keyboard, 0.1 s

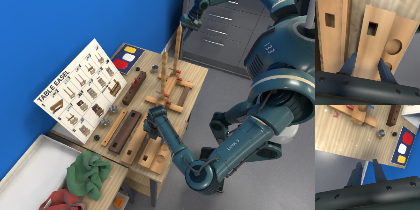R 149 747 985, -39 91 -16, -91 -41 -11, 28. L 9 893 433, 0 100 0, 91 0 -41, 54. Base. Camera 921, 1 82 57, 100 -1 0

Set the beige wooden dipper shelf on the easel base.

L> r4 x10
